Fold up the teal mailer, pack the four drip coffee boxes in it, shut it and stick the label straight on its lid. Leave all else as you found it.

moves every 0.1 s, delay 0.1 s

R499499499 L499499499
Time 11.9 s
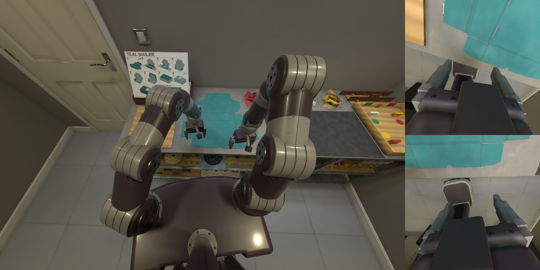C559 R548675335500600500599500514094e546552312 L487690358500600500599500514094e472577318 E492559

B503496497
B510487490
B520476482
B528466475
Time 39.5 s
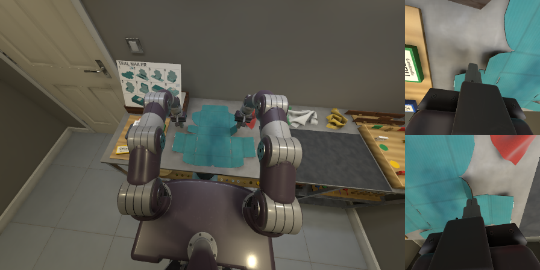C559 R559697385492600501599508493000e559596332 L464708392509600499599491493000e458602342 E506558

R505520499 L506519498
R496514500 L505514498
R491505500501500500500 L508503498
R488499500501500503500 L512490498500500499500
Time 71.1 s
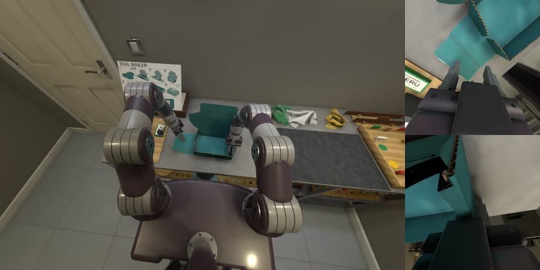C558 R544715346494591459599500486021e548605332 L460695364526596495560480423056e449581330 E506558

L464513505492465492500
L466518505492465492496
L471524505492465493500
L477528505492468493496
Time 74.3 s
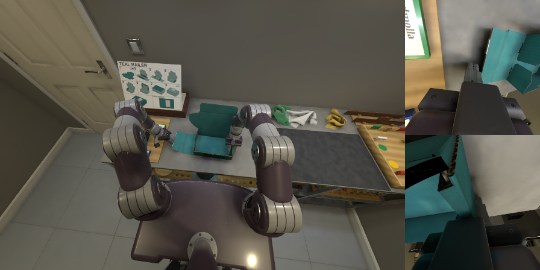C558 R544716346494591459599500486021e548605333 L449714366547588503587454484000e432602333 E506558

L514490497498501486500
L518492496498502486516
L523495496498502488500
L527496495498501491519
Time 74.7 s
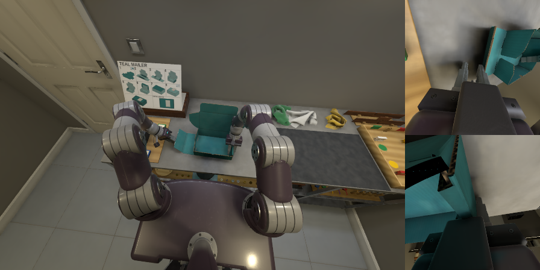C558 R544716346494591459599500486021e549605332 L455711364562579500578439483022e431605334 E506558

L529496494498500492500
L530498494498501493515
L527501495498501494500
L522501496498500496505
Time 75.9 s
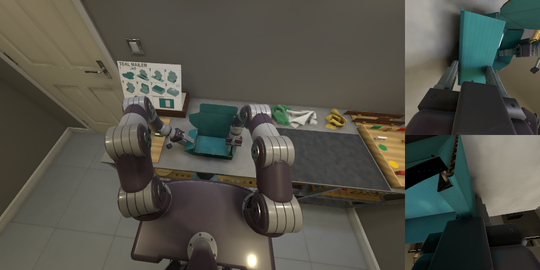C558 R544716346495591459599499487021e548605332 L480700355568573496572432486066e443595332 E506558

L515495483497500508500
L516499485496500511490
L518502489497500514500
L516503494498501516489
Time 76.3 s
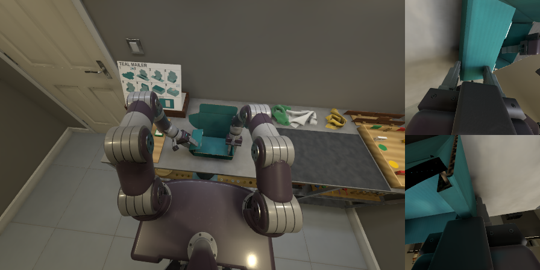C558 R544716346495591459599499487021e548605332 L486700350556583494582444489055e453587330 E506558

L511504497495501517500
L505504498492501517500
L502506499490502517500
L501507500490503517500
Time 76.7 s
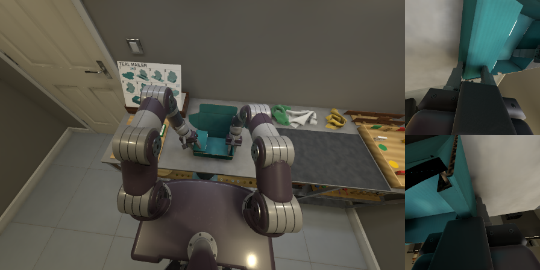C558 R544716346495591459599499487021e548605332 L489702349530593481594468492044e465584332 E506558

L500509501491503517500
L500510501491503517503
L500512501490504516500
L499514501489504515497
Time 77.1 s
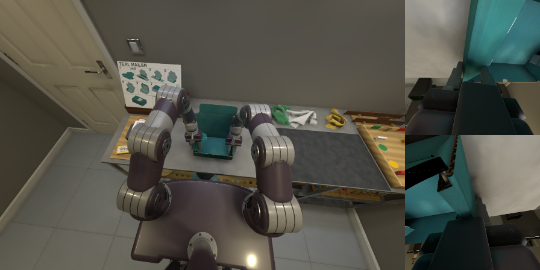C558 R544716346495591459599499487021e547605332 L489706349509594468599488491044e475590336 E506558

L498515500490504513500
L497513500492503510496
L496511500496502505496
L495508501499501501490
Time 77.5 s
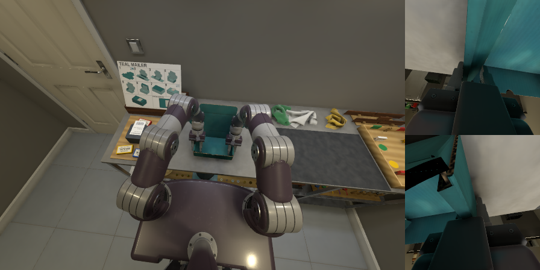C558 R544716346495591459599499487021e547605332 L488711349494590457599500487039e479601338 E506558

L494504501500500500495
L494501501500500501490
L493500501
L493500500500500500474
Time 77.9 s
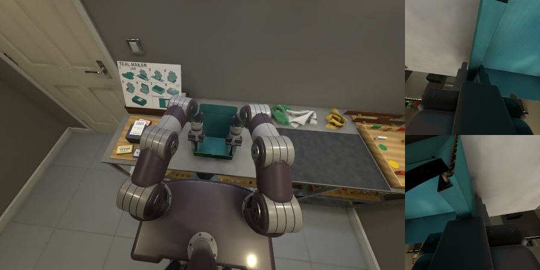C558 R544716346495591459599499487021e547605332 L485712349494590457599500487016e478602339 E506558

hold
L498500499
hold
L498499499
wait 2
L499505499500501500506
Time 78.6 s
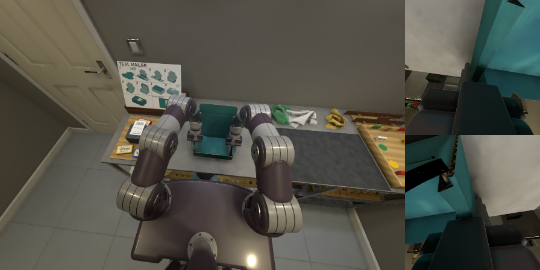C558 R544716346495591459599499487021e547605332 L485711349494590457599500487013e477601339 E506558

L501510499
L501513499
L500515499499501500506
L500514498499501500500
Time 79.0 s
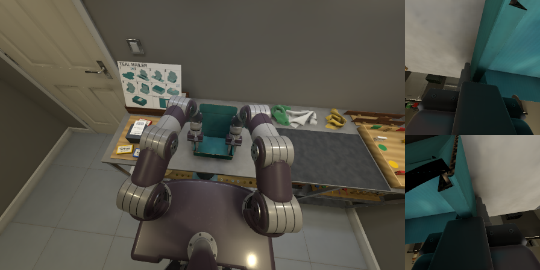C558 R544716346495591459599499487021e548605333 L485714350494590457599500487014e478604340 E506558

L500512498
L500510498
L500509497
L500509497
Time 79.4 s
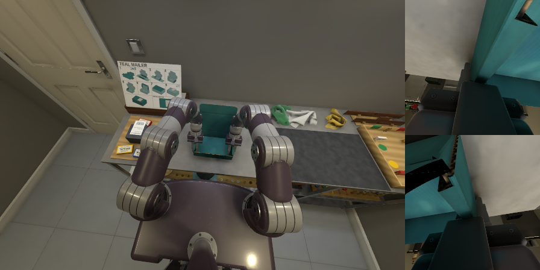C558 R544716346495591459599499487021e548605333 L485715350494591458599500487014e478605340 E506558

hold
L500508497
L500508497497501501514
L500508497497501501507
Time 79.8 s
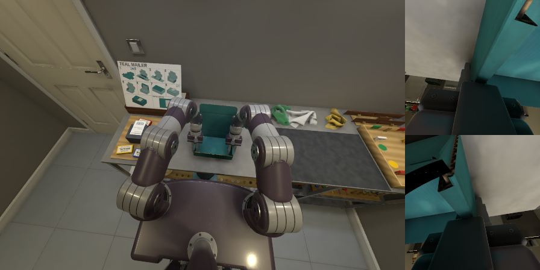C558 R544716346495591459599499487021e548605333 L485715350495591459599500487013e478605340 E506558

hold
hold
hold
hold
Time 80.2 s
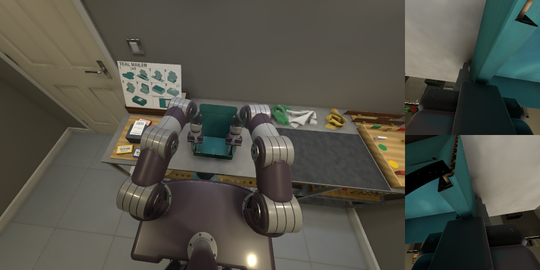C558 R544716346495591459599499487021e548605333 L485716351495592460599500487020e478604340 E506558

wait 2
R498494494497500500509 L500493497497501501509
R497481492501501500500 L500480499500501500500
R498467496508501499500 L500466504507500499500
R499458499514500498500 L500457505514500499500
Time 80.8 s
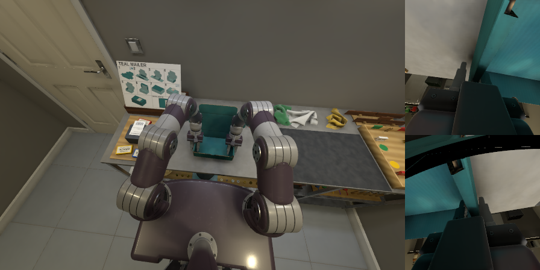C559 R543708343496594465599499486030e546594327 L485708349495593465599500487029e477594335 E506558

R500458502516500496500 L501458506517501500500
R501467505516499493492 L502467506517501502495
R500482506513499491500 L502483506515501505500
R498495505509499491490 L503496505512501506472
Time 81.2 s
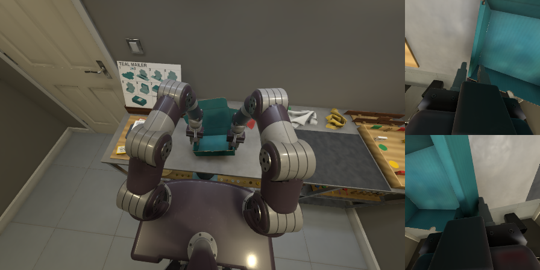C558 R543694346507599490599492486021e543576320 L486694354491599492599508487010e478577328 E506558

R498504503505499494477 L504504503507501504500
R497508501 L504508500
R497508500501500501500 L502510498
R499508498 L500509499
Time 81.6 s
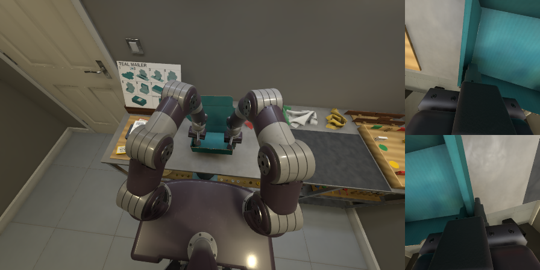C559 R542697347511599493598488487013e540578319 L487697354488599496598511486000e481578326 E506558

R500507499 L499507499
R500506499 L500506499
R500505499 L500505499
R500504500 L500505499
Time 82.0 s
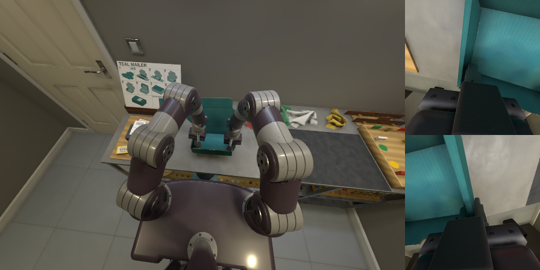C558 R543700347511599493598488487013e540581320 L487700354488599496598511486000e482581327 E506558

R500503500 L499504499
R500502499 L499502499
R499501499501500501500 L500501499
R499501499 L500501498
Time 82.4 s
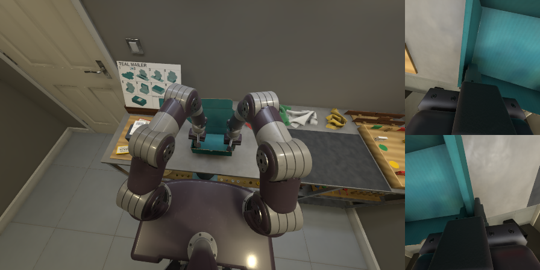C559 R543702347510599493598489487013e540582321 L487702354488599496598511486000e482582328 E506558

L500501499
R500500499
hold
L500500499
hold
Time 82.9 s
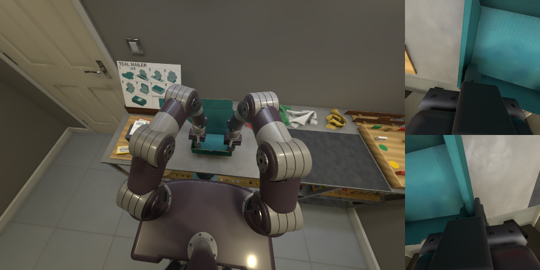C558 R543702347510599493598489487013e540582321 L487702354488599496598511486000e482582328 E506558

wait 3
L499499498
L499498497
hold
hold
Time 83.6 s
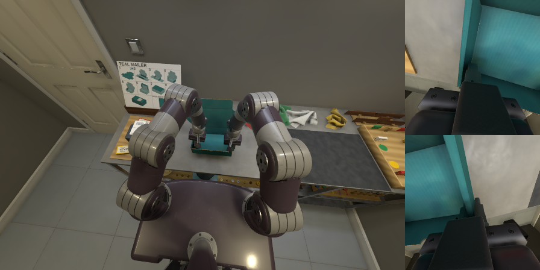C558 R543702347510599493598489487013e540582321 L487702353488599496598511486000e482582328 E506558

hold
L500483499
R500500499 L501469499
R500504498501499502500 L501477499
R501509497502498504500 L500492499
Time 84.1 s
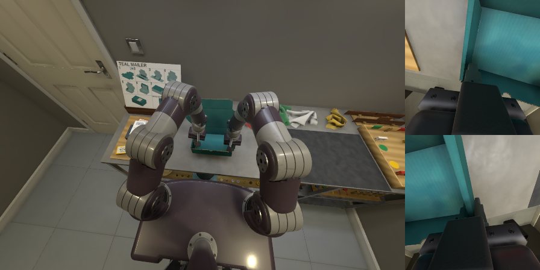C558 R543703347509599493599490487013e541583322 L487694354489599496598511486000e481575325 E506558

R503511497502498506500
R504511497502498506500
R503511497502499505500 L500499499
R503511497502499504500
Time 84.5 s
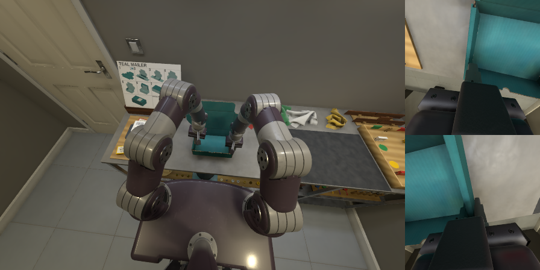C559 R544708345502600496599497490013e545586323 L487694353488599496598511486000e481575325 E506558

R502510498502499503500
R501509499
R500507500
R499505500
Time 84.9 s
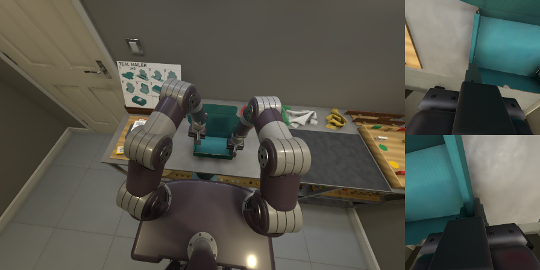C558 R545713345499600497600501491013e546590324 L487693353488599496598511486000e481575325 E506558

R499502500
hold
hold
L498506496500498500500
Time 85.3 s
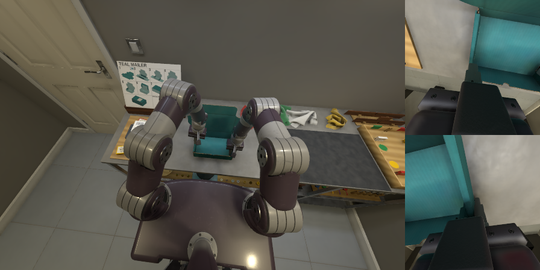C558 R545714346499600497600501491013e546590325 L487694354488599496598511486000e481575325 E506558

L496513493500497499500
L497513495501498499500
L498509497
L499507498
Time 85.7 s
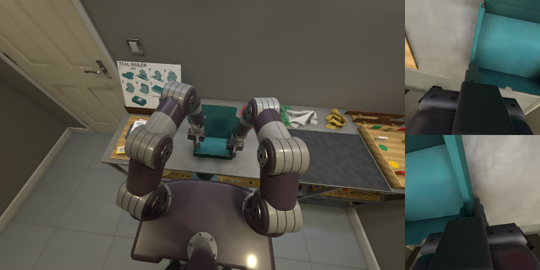C558 R545714345499600497600501491013e546590325 L486699352489599496599510489000e481579326 E506558

L500506499
L500506499
L500508499499500500500
L499509499
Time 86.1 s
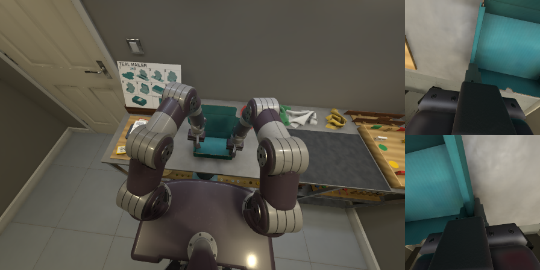C558 R545714346500600497600500491013e546591326 L486699352489599497599511490000e481579327 E506558

L499510499
L499511499
R499500500500500500514 L499512499
R499500500500500500511
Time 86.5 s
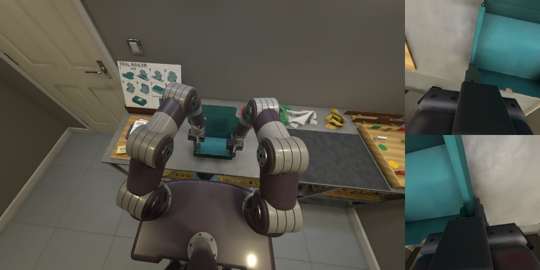C558 R545714347500600497600500491015e546591326 L486700353489599497599511490000e481580328 E506558

L499513499
hold
hold
hold
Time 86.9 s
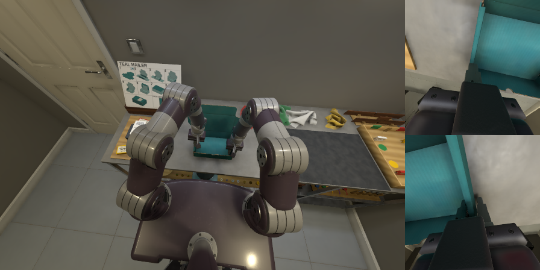C558 R545714347499600497600500491024e546591326 L486700353489599497599511490000e481580328 E506558

hold
R501500501
R501500502
hold
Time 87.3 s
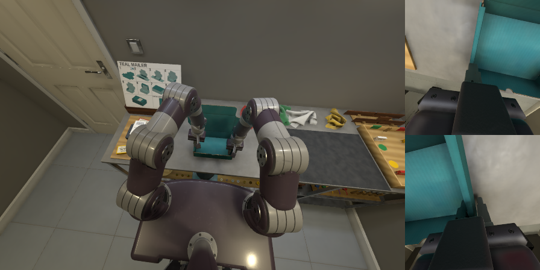C558 R545714347499600497600500491024e546591326 L486700353489599497599511490000e481580328 E506558

hold
R500500502
hold
hold
R500500499493500501500 L499510499
